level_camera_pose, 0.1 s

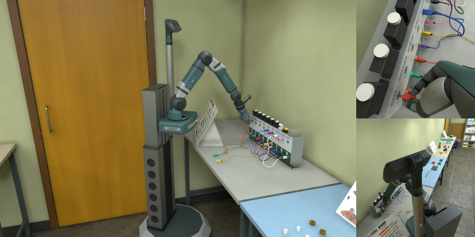R 502 656 2003, 42 62 67, 11 70 -71, 1, tips 16 36 123, 16 57 124, 7 45 62. Base. Camera 812, -1 30 95, 100 3 0
R626664751542562567511570429001t500500500i500500500m500500500 B500500500

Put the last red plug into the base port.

R627664751542562567511570429000t501515495i502486494m499500500
